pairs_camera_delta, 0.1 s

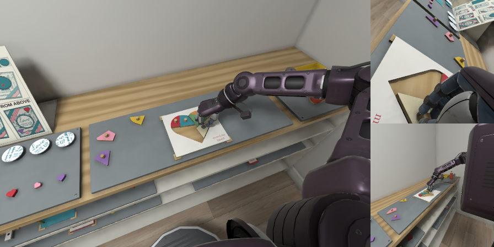R 71 4 611, -6 61 79, -100 0 -7, 3, tips 13 30 104, 20 44 105, 4 46 105, -9 36 47, -18 35 43. Base. Head -22 52. Camera 527, 0 -61 -79

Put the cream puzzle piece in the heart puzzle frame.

position x=+0 y=+1 z=+1 grip=-3 thumb thumb_x=+0 thumb_y=+9 thumb_z=-3 index index_x=-2 index_y=-3 index_z=-2 middle middle_x=+0 middle_y=-6 middle_z=-3 ring ring_x=+0 ring_y=+0 ring_z=+0 little little_x=+1 little_y=-1 little_z=+1 | base forward=+0 left=+0 turn_left=+0.0
